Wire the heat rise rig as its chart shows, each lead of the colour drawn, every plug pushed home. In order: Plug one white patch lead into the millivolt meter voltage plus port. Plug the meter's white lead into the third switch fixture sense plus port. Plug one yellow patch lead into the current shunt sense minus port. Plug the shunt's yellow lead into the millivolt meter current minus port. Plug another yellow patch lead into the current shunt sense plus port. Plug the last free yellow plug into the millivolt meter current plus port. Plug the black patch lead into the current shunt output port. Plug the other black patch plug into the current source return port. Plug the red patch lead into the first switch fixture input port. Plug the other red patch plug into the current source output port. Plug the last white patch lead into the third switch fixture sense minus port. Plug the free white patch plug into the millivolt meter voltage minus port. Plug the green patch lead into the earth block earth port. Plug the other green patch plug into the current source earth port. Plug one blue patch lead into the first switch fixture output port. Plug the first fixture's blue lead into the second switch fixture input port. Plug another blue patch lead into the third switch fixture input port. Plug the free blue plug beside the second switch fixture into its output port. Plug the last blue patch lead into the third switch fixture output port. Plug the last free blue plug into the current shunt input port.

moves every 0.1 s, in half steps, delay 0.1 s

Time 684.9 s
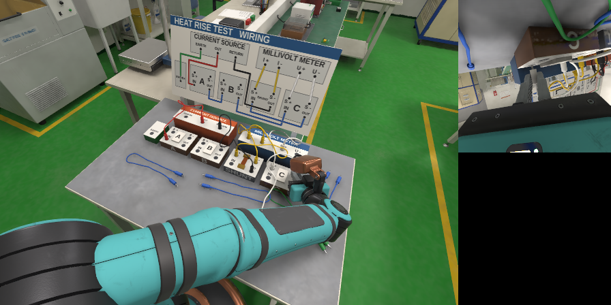C550 R553655361493540591400500493012

R497508498
R497516498
R497522498
R497524498
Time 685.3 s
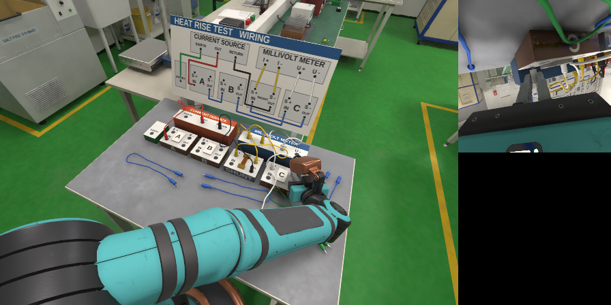C550 R553656360493539592400500493012

hold
hold
R498506499
R498500499
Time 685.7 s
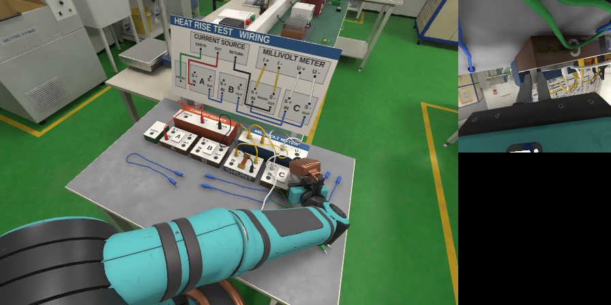C550 R553657360493539592400500493012

R498498499
hold
hold
hold
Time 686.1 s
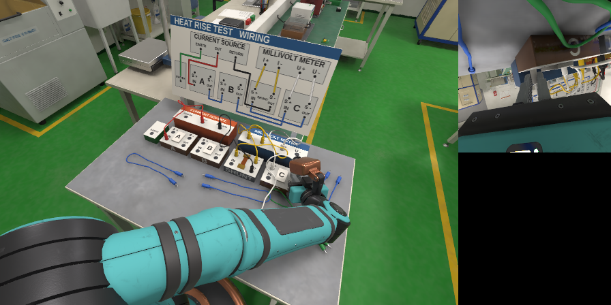C550 R553657361493540591400500493012

R497498498500500500515
hold
hold
R498496499
R499490487
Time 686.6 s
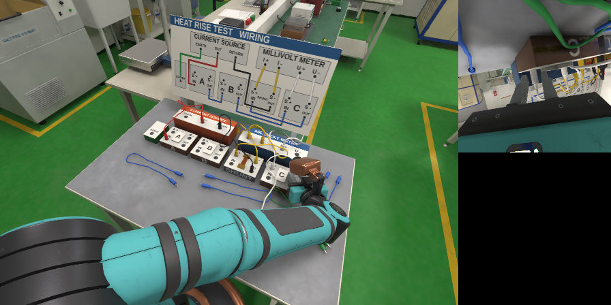C550 R553657360493540591400500493027

R503480465
R504462431498500499500
R504442399
R499422390487504498500
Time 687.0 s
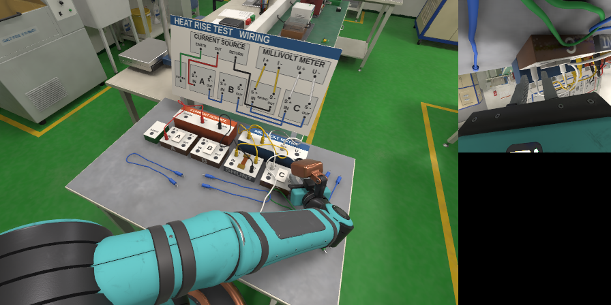C550 R554654354493541591400500493027

R492406405468510499500
R480400426450516498500
R461406442438520500500
R446420445433522500500
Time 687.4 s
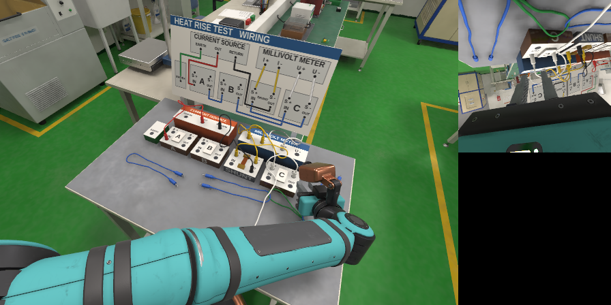C550 R552640340497556583400499498027

R435436447432524502500
R429452445432524502500
R424470442432524505500
R422486441432522508500
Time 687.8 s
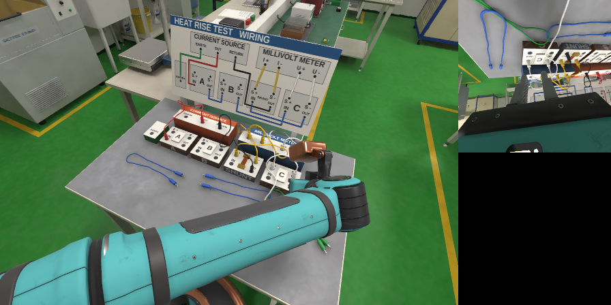C550 R542630331505582556401499511027

R420502439431522509500
R424516442432522512500
R424528445432522515500
R427542447433524518500
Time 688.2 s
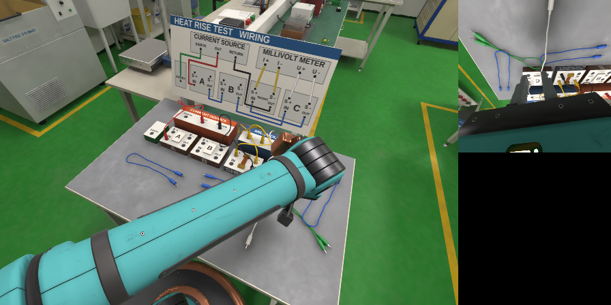C550 R529631322505598522403500523027

R431556452433524520500
R435572457433522523500
R441586462434522526500
R452596467442520525500
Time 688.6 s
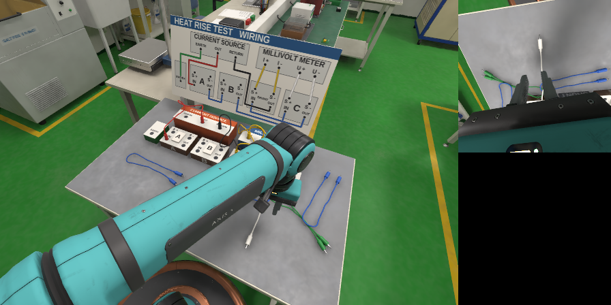C550 R518640315495599485407501536027

R466596475456516520500
R476584482472510514500
R485564489
R491542496
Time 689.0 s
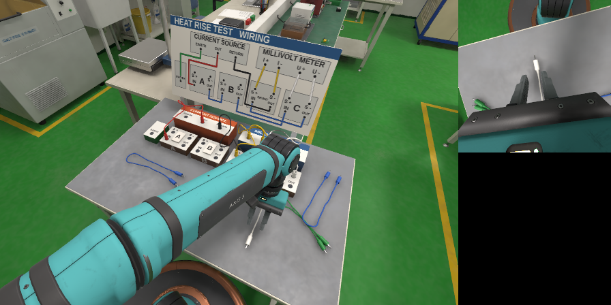C550 R513655311483591463410501544027

R494524498
R497512498
hold
hold
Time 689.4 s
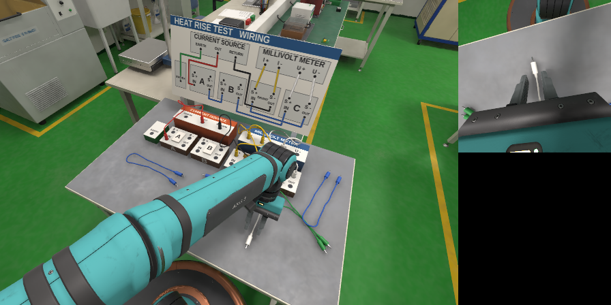C550 R512659311482591462410500544027

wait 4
R500498500
hold
hold
R495520489
